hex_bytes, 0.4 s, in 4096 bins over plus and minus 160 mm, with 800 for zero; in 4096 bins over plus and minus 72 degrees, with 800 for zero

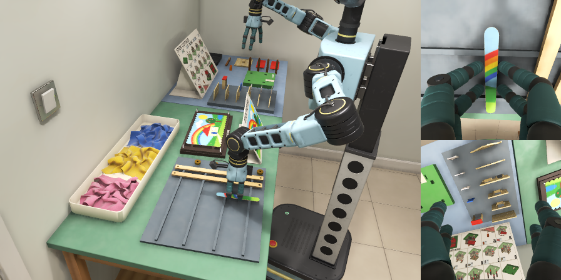R 217 477 1572, 0 100 0, -48 0 -88, 112, tips 19 -66 131, 19 66 131, -19 66 131, -19 -66 131. L 104 763 815, 0 100 0, 17 0 99, 18, tips 19 17 131, 19 -17 131, -19 -17 131, -19 17 131. Base. Camera 798, 1 56 83, 100 -2 0

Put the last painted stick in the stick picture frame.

7FD8048018008008000008008008008008008008008008008008008008057FE831800800800E348007B28008008418018008418018007C2801800800800
